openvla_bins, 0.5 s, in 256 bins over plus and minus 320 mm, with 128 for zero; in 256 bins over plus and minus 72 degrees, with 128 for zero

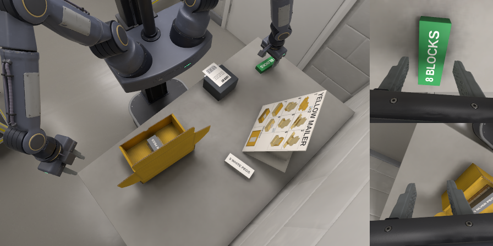R -360 138 764, 15 45 88, 29 -87 39, 44. L 411 -309 1122, 14 29 95, -57 -75 32, 64. Base. Camera 964, 0 -39 -92

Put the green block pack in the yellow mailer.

128 128 128 128 128 128 103 129 131 138 128 128 128 149 128 128 128
